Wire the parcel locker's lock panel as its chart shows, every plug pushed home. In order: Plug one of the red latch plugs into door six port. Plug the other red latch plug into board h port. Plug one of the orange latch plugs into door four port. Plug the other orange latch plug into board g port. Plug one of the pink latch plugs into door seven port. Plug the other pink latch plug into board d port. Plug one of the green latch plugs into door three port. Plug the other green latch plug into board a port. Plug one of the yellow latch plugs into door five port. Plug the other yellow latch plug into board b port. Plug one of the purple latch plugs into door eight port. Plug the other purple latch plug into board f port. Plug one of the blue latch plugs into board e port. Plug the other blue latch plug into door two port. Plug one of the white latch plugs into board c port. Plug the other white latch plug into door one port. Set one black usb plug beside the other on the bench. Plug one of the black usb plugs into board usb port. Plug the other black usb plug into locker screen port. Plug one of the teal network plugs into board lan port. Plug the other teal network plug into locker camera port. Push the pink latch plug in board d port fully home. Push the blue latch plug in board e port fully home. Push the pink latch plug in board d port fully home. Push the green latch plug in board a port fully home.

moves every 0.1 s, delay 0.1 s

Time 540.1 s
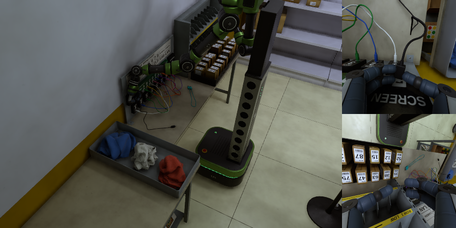C542 R604778799469588465479457412022t500480630i512518631m488519630e647763734 L440822647506600504447507416011t500514627i512487630m488486631e530746656

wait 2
L502499499
L504499498
L506499497
L508499497
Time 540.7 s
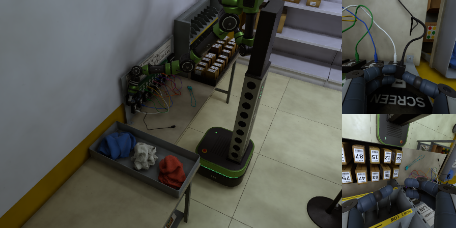C542 R604778799469588465479457412022t500480630i512518631m488519630e647763734 L440822647506600504447507416011t500514627i512487630m488486631e531747656

L509499496
L509499496
L508499497
hold
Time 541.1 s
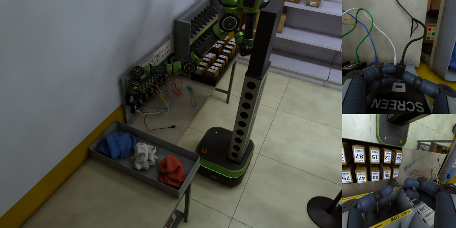C542 R604778799469588465479457412022t500480630i512518631m488519630e647763734 L443822646506600504447507416011t500514627i512487630m488486631e534749656

hold
hold
L501497499
L503491498
L508484495
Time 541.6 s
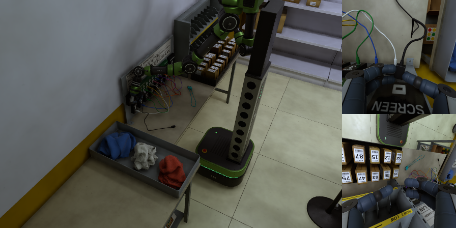C542 R604778799469588465479457412022t500480630i512518631m488519630e647763734 L443822645506600504447507416011t500514627i512487630m488486631e535749655

L519481490500499503500
L532483485500499505500
L548491483500498508500i500508496m500511494
L561500482499498510500t500490495i500509495m500512493
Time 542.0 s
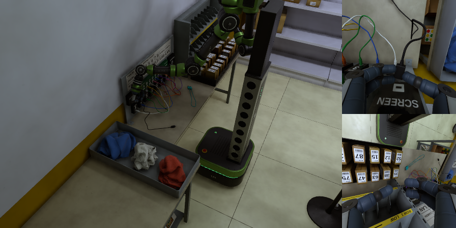C542 R604778799469588465479457412022t500480630i512518631m488519630e647763734 L449817642502600504447505415011t500514627i512487630m488486631e547756654

L570508483499498509500t500489493i500510494m500513492
L574512484499498508500t500488493i500511494
L575515485499498505500
L574518486
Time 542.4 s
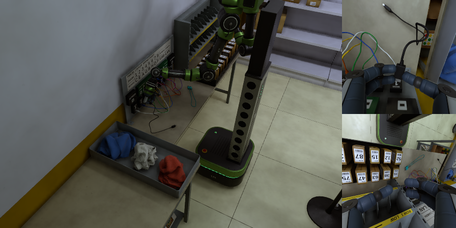C542 R604778799469588465479457412022t500480630i512518631m488519630e647763734 L471819636492600503449499414010t500514626i512487630m488486631e574764653

L571525487499498499500
L566533487500497496500t500492497i500508496m500511494
L554546490500497492500t500493497i500507496m500510494
L540558492500498490500
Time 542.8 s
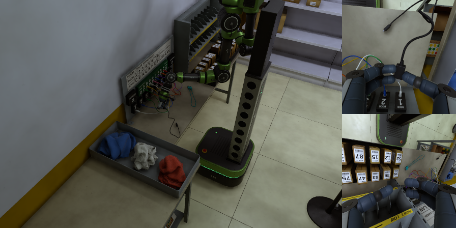C542 R604778799469588465479457412022t500480630i512518631m488519630e647763734 L494828632493600503451499413010t500514627i512487630m488486631e593765655

L525567495500499492500
L513569497t500491496i500508496m500511494
L506564498t500490495i500509495m500512493
L504557499t500488493i500510494m500513492
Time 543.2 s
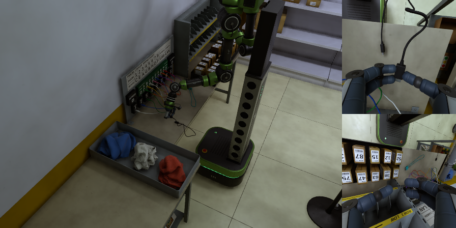C542 R604778799469588465479457412022t500480630i512518631m488519630e647763734 L502850631501600503452503412011t500514627i512487630m488487631e590765654

L502545500i500511494
L502536500
L501525500m500514491
L501518500
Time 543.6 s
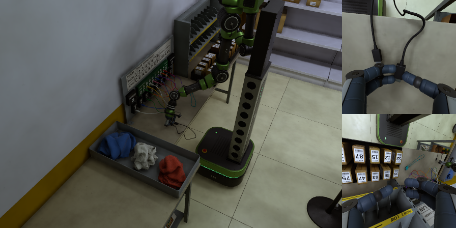C542 R604778799469588465479457412022t500480630i512518631m488519630e647763734 L502865630501600503452503412010t500514627i512487630m488486631e583765654

L501511500t500490495i500509495m500513492
L501507500t500493497i500507496m500510494
hold
hold
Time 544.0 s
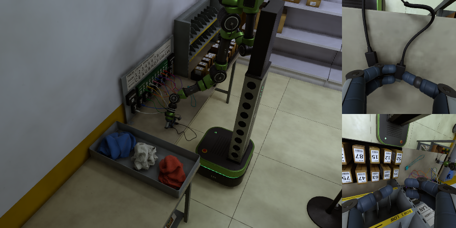C542 R604778799469588465479457412022t500480630i512518631m488519630e647763734 L502869630501600503452503412011t500514627i512487630m488486631e581765653

hold
hold
Lt500495498i500505498m500507496
Lt500499499i500501499m500502499
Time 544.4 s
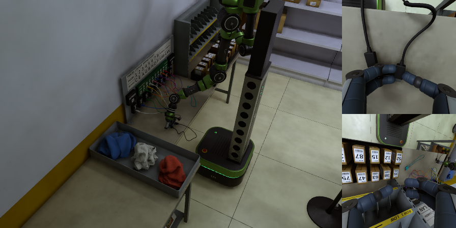C542 R604778799469588465479457412022t500480630i512518631m488519630e647763734 L502869630501600503452503412011t500515628i512487631m488486631e581765653

Lt500501500i500499500m500499500
Lt500502500i500498500m500497500
Lt500503500i500496500m500496500
Lt500505500i500493500m500493500
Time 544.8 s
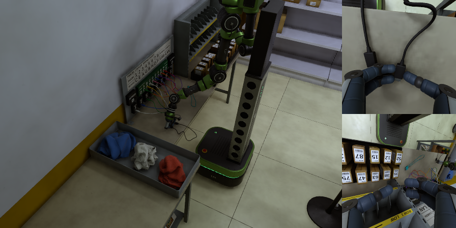C542 R604778799469588465479457412022t500480630i512518631m488519630e647763734 L502869630501600503452503412016t500517628i512485631m488484631e581765653

Lt500506501i500493500
Lt500504501i500495500m500496500
Li500498500
hold
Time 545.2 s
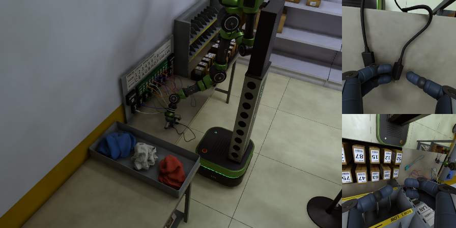C542 R604778799469588465479457412022t500480630i512518631m488519630e647763734 L502869630501600503452503412027t500522629i512478631m488478631e581765653

L501498500t500500501
L501493500
L501487500
L501481500
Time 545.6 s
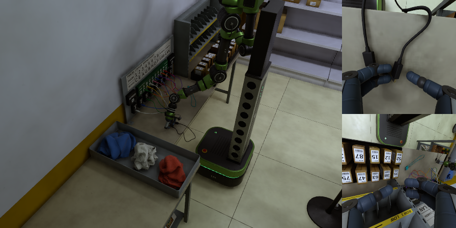C542 R604778799469588465479457412022t500480630i512518631m488519630e647763734 L502867630501600503452503412027t500522629i512478631m488478631e583765653

L501478500
L501478500
L501481500
L501488500
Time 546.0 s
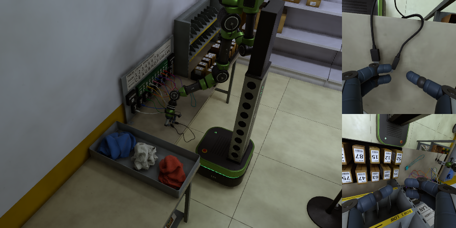C542 R604778799469588465479457412022t500480630i512518631m488519630e647763734 L502861631501600503452503412027t500522630i512478631m488478631e586765654

hold
hold
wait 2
L501499499
L501497499
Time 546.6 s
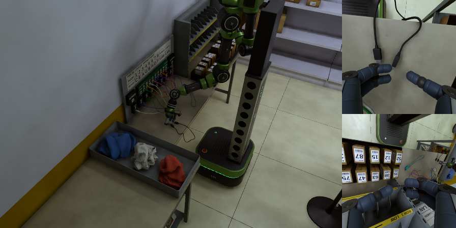C542 R604778799469588465479457412022t500480630i512518631m488519630e647763734 L502859631501600503452503412027t500522630i512478631m488478631e587765654

L502489500
L506483503501499501500
L516484511502496503500
L527490518503492506500
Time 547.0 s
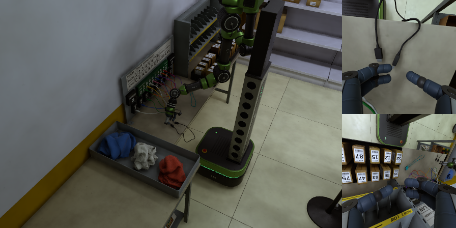C542 R604778799469588465479457412022t500480630i512518631m488519630e647763734 L503856631500600503453503412027t500522630i512478631m488478631e591765654

L533499523503490506500
L532506522503491505500
L523513516502494503500
L514515509
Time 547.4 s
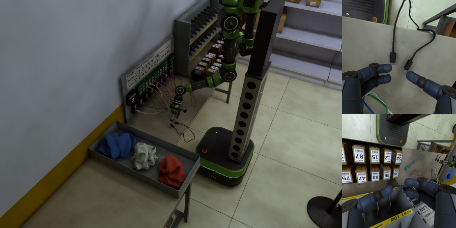C542 R604778799469588465479457412022t500480630i512518631m488519630e647763734 L512855638494600506462503408027t500522630i512478631m488478631e602764655

L506512504501499500500
hold
hold
hold
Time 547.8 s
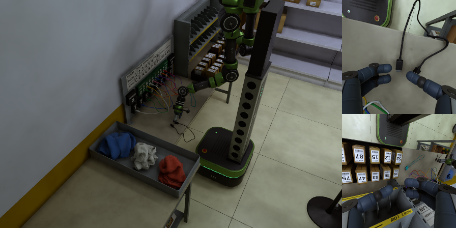C542 R604778799469588465479457412022t500480630i512518631m488519630e647763734 L515859640493600507463504407027t500522630i512478631m488478631e602764654

hold
L502508500
L502516500
L502522501500501500500
L502523501
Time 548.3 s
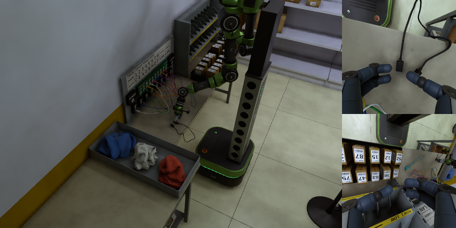C542 R604778799469588465479457412022t500480630i512518631m488519630e647763734 L515862640493600507463504407027t500522630i512478631m488478631e600764654

L502521500
L501517500
L501512500
L501508500
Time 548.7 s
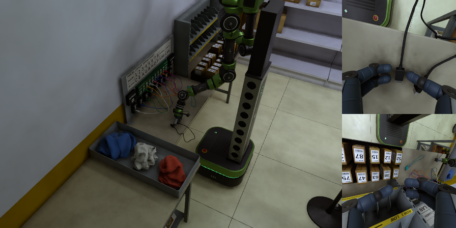C542 R604778799469588465479457412022t500480630i512518631m488519630e647763734 L515869640493600507462504407026t500522629i512478631m488478631e597764654

Lt500501501
L502506500t500497502i500505500m500505500
hold
Li500505500m500505500
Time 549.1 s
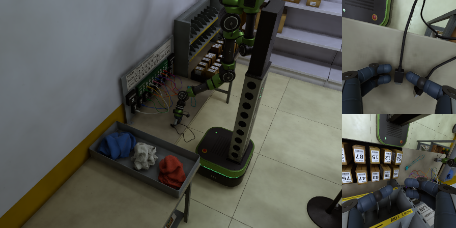C542 R605778799468588465479457412022t500480630i512518631m488519630e647763734 L515869640493600506462503407023t500520628i512480631m488480631e596764654

Lt500497501i500505500m500506499
Lt500497501i500505500m500505499
Lm500505500
Lt500502502i500502501m500500501
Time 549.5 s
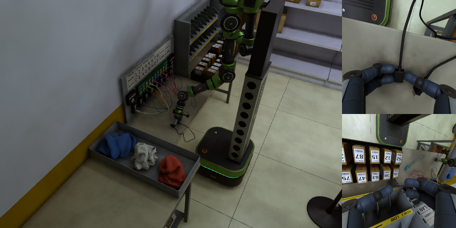C542 R605778799469588465479457412022t500480630i512518631m488519630e647763734 L515869640493600506462503407014t500517628i512486630m488486631e596765654

Lt500498500i500502499m500503499
Lt500493497i500505497m500506496
Lt500489495i500507496m500509495
L502503501
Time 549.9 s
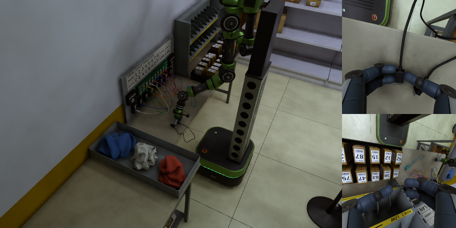C542 R605778799469588465479457412022t500480630i512518631m488519630e647763734 L515870640493600506462503407012t500516627i512487629m488487630e596765654

L501501501i500507497m500508496
L500499500
L500498500
L500495500i500508497
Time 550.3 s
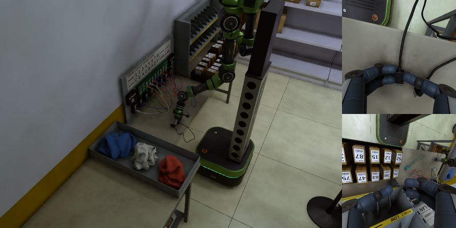C542 R604778799469588465479457412022t500480630i512518631m488519630e647763734 L515870640493600507462504407011t500515627i512487629m488487630e596765654

L500492500t500494497i500507497m500507496
L500491500t500496499i500506498m500506497
hold
Lt500495498
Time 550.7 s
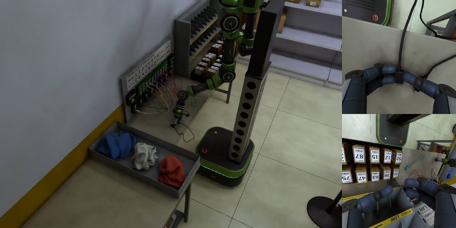C542 R604778799469588465479457412022t500480630i512518631m488519630e647763734 L515867640493600507462504407012t500516628i512487630m488487630e598764654

Li500505497
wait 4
L501500499
hold
hold
L500491500498499498500t500492496i500507496m500507496
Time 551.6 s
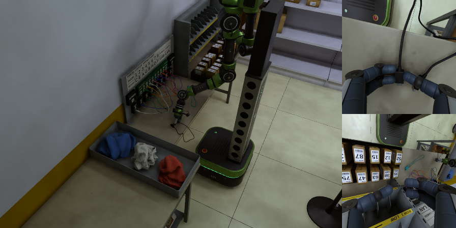C542 R604778799469588465479457412022t500480630i512518631m488519630e647763734 L515867640493600507462504407012t500516628i512487630m488487630e598764654

L499480500496497497500
L498465500495496495500t500491496i500508496m500509496
L497454500495495495500
L496442500496495496500t500491495i500509495m500509495
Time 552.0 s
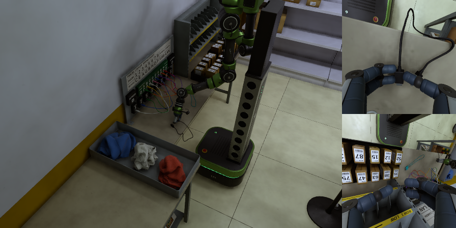C542 R604778799469588465479457412022t500480630i512518631m488519630e647763734 L514860640497600503465501406011t500515627i512487630m488487630e599764654

L496434500498497497500t500489494i500510494m500510494
L495430500t500488493i500512494m500512494
L493428501t500487492i500512493m500512493
L491427501t500488493
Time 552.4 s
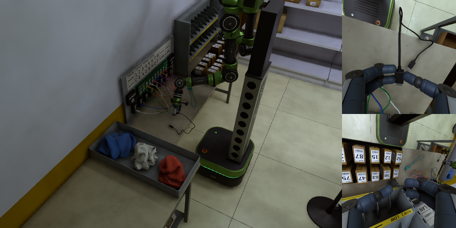C542 R604778799469588465479457412022t500480630i512518631m488519630e647763734 L513839640500600500469500405009t500514627i512488630m488487630e603764653

L491427500t500488493i500511494m500513493
L491428500
L491428500
L489428501
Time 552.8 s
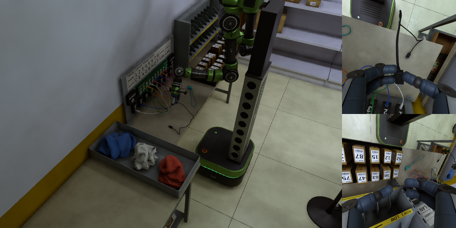C542 R604778799469588465479457412022t500480630i512518631m488519630e647763734 L510815640500600500469500405009t500514626i512489630m488487630e601764653

L486429503
L482430506500500499500
L477433510500500498500
L467442516500500500500
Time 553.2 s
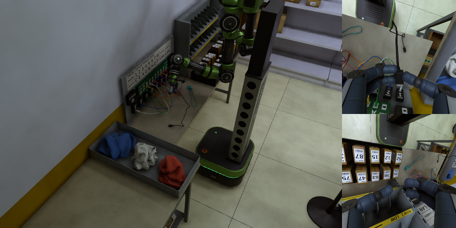C542 R604778799469588465479457412022t500480630i512518631m488519630e647763734 L505792641500600500469500405009t500514626i512489630m488488630e589765654

L457456521501501501500
L452483525500501500500t500489494i500510495m500511494
L451509528500503498500t500492496i500507496m500509495
L455532528500507498500
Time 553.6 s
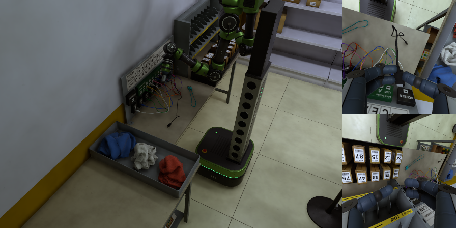C542 R604778799469588465479457412022t500480630i512518631m488519630e647763734 L489781649501600500467500406009t500514627i512489630m488487630e570764656

L459546525500511499500t500490495i500509495m500510495
L463554522501513502500t500489494i500510495m500512494
L464558520502512505500t500487493i500511494m500513493
L466560519503508508500
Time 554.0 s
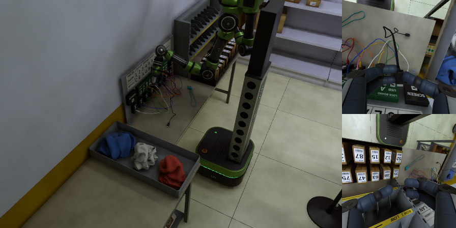C542 R604778799469588465479457412022t500480630i512518631m488519630e647763734 L476794656502600499457500410009t500514627i512489630m488488630e565762658

L467560519505504510500
L469557519506504508500
L471552519507505505500
L474540516507506502500
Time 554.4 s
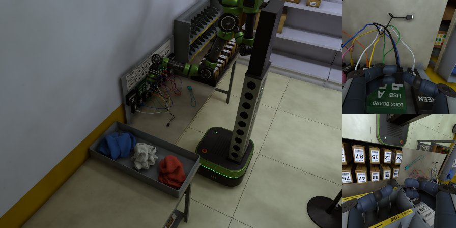C542 R604778799469588465479457412022t500480630i512518631m488519630e647763734 L465813663494600504451501413008t500514627i512489630m488487631e561761659

L477527514507506501500
L485515508
hold
hold
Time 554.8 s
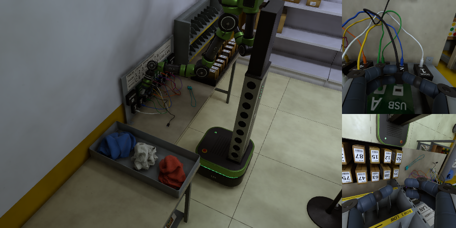C542 R604778799469588465479457412022t500480630i512518631m488519630e647763734 L458823667494599511446506416008t500514627i512489630m488487631e555760660

L500499500500501500500t500491495i500509495m500510495
Lt500492496i500508496
hold
hold
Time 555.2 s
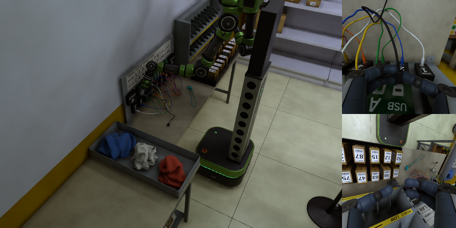C542 R604778799469588465479457412022t500480630i512518631m488519630e647763734 L457823667494599511446506416009t500514627i512489630m488487631e555759660

L501500500501501500500
L499500501502504499500
L497500502504507498500
L496500503504508498500
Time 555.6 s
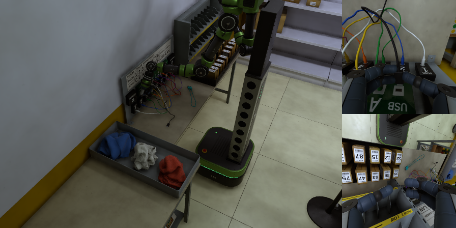C542 R604778799469588465479457412022t500480630i512518631m488519630e647763734 L457823668496599513443508419009t500514627i512489630m488487631e554759660

L496500503503507498500
L496500503502505499500
L495499503
L495499502
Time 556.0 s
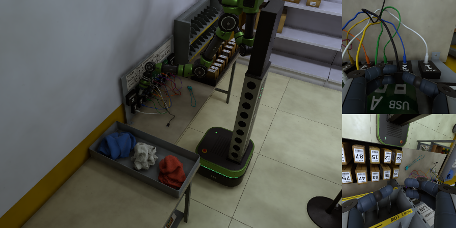C542 R604778799469588465479457412022t500480630i512518631m488519630e647763734 L455823669498599516438512423009t500514627i512489630m488487631e552758660

L496499502
L496500503
L495499504
L493499504
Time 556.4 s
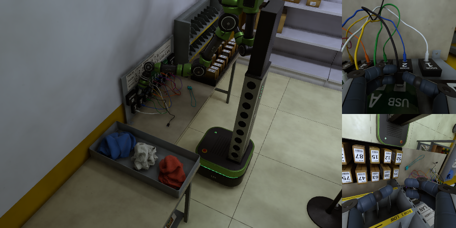C542 R604778799469588465479457412022t500480630i512518631m488519630e647763734 L453823670499599517437512423009t500514627i512488630m488487631e550758660

L492499505t500490495i500509495
L491499505t500488493i500510494m500512494
L490499506t500487492i500512493m500513493
L490498506
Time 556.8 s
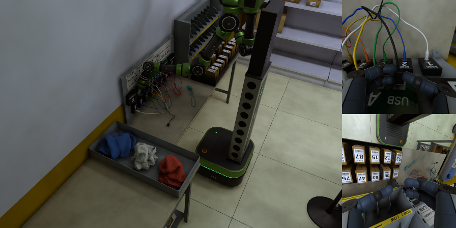C542 R605778799468588465479457412022t500480630i512518631m488519630e647763734 L453823670499599517438512423009t500513627i512488631m488487631e548757660

L490498506
L493498504
L495499503
L499499501
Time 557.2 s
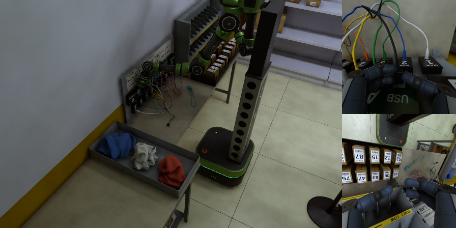C542 R605778799468588465479457412022t500480630i512518631m488519630e647763734 L452823671499599517437512423008t500513626i512488630m488487631e547756661

L502499499
hold
L500499501
hold
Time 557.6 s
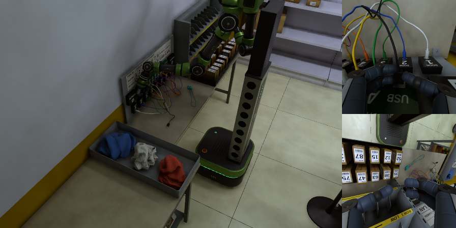C542 R604778799469588465479457412022t500480630i512518631m488519630e647763734 L452823671498599517437512423008t500513626i512488630m488487631e549757661

hold
Lt500488493i500511494
Lt500493496i500507496m500508495
Lt500502500i500497498m500499498
Lt500508503i500491500m500492500
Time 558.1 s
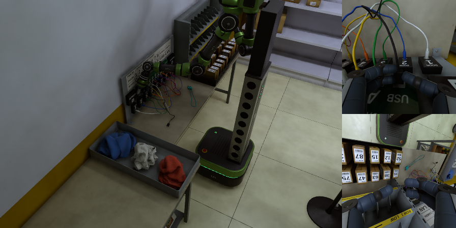C542 R604778799469588465479457412022t500480630i512518631m488519630e647763734 L452823671498599517437512423010t500514627i512488630m488487631e548757661

Lt500509503i500490500m500491500
Lt500509503i500490501m500491500
Lt500504501i500495501m500495500
Li500499500m500499500
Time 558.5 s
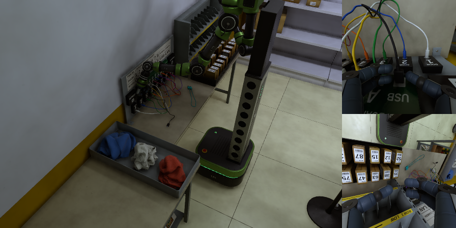C542 R604778799469588465479457412022t500480630i512518631m488519630e647763734 L451823671498599517437512423028t500523630i512478630m488478630e548757661

L502498499i500501500
L505490496
L510483492500499500500
L521481484502493501500
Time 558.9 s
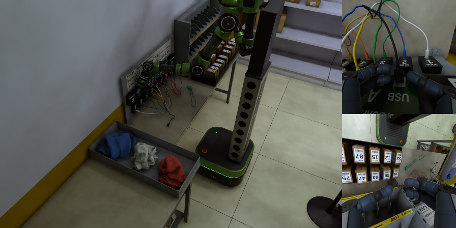C542 R604778799469588465479457412022t500480630i512518631m488519630e647763734 L452821670498599517438512423028t500523630i512478630m488478630e550757660

L533485477505485502500t500499500
L541492472509473502500
L544499470512462501500
L543505469512455499500
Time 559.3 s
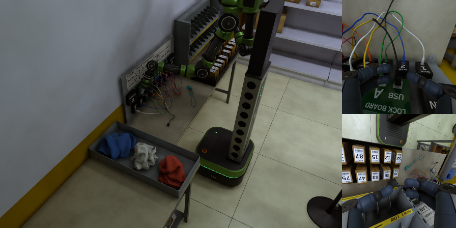C542 R604778799469588465479457412022t500480630i512518631m488519630e647763734 L462817663492597522453516413027t500523630i512478630m488478630e562762656

L540508470512452498500
L537509472510450498500
L535509474508449497500
L535509474505449496500
